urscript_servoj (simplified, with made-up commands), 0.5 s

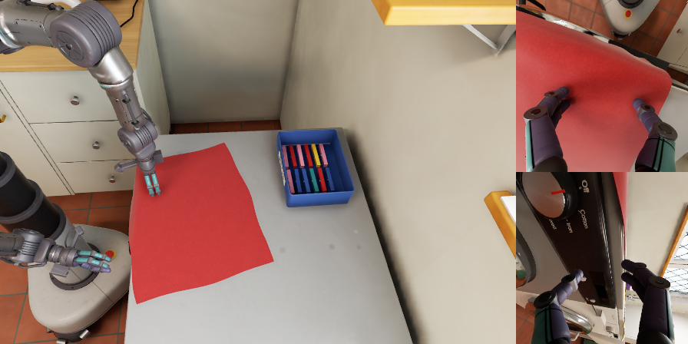R joints 69 -10 20 73 -21 70 -23, 378 32 -18, 84 48 -26, 22 13 97, 40, tips 0 -26 96, 8 25 97, -8 25 97. L joints 111 13 -3 104 -13 -7 -31, 300 242 11, 0 0 -100, -86 51 0, 66, tips 0 39 96, 8 -39 97, -8 -39 97. Torso joints 406. Camera 786 -18 776, -32 48 -81, 78 62 6
right: servoj([1.2059, -0.1685, 0.3536, 1.2695, -0.3589, 1.2293, -0.4066])
right: rq_move(134)
right: set_thumb([0.000, -0.026, 0.096])
right: set_index([0.008, 0.025, 0.097])
right: set_middle([-0.008, 0.025, 0.097])
left: servoj([1.9431, 0.2220, -0.0517, 1.8132, -0.2259, -0.1218, -0.5384])
left: rq_move(53)
left: set_thumb([0.000, 0.039, 0.096])
left: set_index([0.008, -0.039, 0.097])
left: set_middle([-0.008, -0.039, 0.097])
set_torso([0.406])

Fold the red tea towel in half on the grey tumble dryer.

right: servoj([1.2053, -0.1689, 0.3533, 1.2675, -0.3587, 1.2280, -0.4067])
right: rq_move(131)
right: set_thumb([0.000, -0.026, 0.097])
left: servoj([1.9500, 0.3486, -0.0899, 1.8204, -0.3432, -0.1124, -0.6716])
left: rq_move(52)
left: set_index([0.008, -0.038, 0.097])
left: set_middle([-0.008, -0.038, 0.097])
